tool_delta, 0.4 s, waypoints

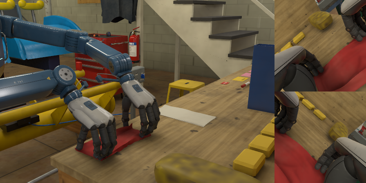R -124 465 887, 6 100 -2, 88 -6 -47, 86, tips 14 -25 171, 30 81 178, 6 82 177, -18 83 173, -40 86 155. L -5 464 1058, -1 100 0, -69 -1 72, 81, tips 20 -1 177, 30 -104 178, 6 -104 177, -17 -105 172, -39 -108 155. Camera 1345, 0 28 96, 100 1 0

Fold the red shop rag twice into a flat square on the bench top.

R499499504500500500501t500500500i500501500m500501501 L500499503493500500503t500502500i500500500m500500501
